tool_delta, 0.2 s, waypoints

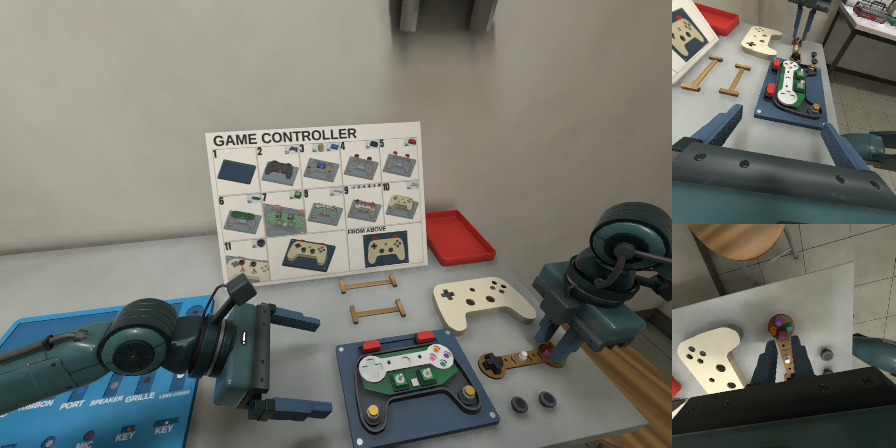R 327 411 262, 0 100 0, 16 0 -99, 20. L -29 386 220, 85 50 14, 16 0 -99, 110. Base. Head 0 36. Camera 449, 0 58 81, 100 0 0

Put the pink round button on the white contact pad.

R500500503500500500500 B500500500
